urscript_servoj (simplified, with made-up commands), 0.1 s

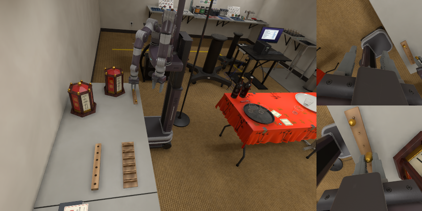R joints -50 52 49 67 0 10 -35, 294 92 106, 1 1 -100, 100 -9 1, 17. L joints 70 10 28 129 1 13 -26, 146 425 341, 0 0 -100, 70 -71 0, 56. Torso joints 916. Base. Camera 435 1521 1105, -22 -74 -63, -98 18 13
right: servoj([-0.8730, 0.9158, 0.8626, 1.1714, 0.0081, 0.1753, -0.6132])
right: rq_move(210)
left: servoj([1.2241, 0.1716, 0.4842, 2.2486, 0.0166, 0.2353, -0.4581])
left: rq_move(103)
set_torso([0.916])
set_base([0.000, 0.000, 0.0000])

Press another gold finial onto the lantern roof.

right: servoj([-0.7944, 0.7004, 0.8960, 1.3412, -0.0060, 0.1986, -0.6768])
right: rq_move(255)
left: servoj([1.2246, 0.1706, 0.4843, 2.2494, 0.0166, 0.2343, -0.4587])
